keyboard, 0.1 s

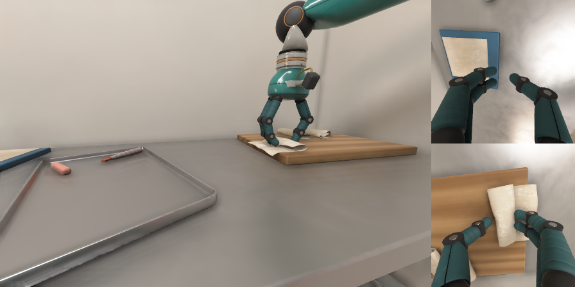R 158 69 385, -1 100 0, -99 0 -17, 38, tips 0 -28 145, 12 27 147, -12 27 146. L -420 22 204, -5 98 18, 29 19 -94, 21, tips 0 20 145, 12 -19 146, -12 -18 147. Base. Head -18 12. Camera 957, 0 21 98, 100 0 0

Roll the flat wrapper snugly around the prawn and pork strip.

R> r1
